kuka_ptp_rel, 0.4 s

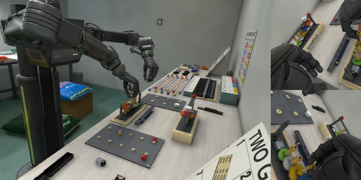R joints 101 24 -116 113 -134 57 -101, 502 -2 91, 9 -7 -99, 88 47 5, 4, tips 13 31 104, 20 49 105, 5 47 105, -8 35 50, -18 34 45. L joints 83 57 -86 112 77 -53 28, 517 148 137, -8 -11 -99, -84 54 0, 18, tips 13 -24 104, 20 -55 106, 5 -55 105, -8 -34 55, -18 -33 50. Torso joints 658. Base. Camera 829 -677 377, -39 86 -33, 90 43 6

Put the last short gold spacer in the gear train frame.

R: PTP_REL {A1 -1.37, A2 -0.21, A3 -0.51, A4 -0.46, A5 -1.76, A6 -0.22, A7 0.73}
R: GRIP(0.0)
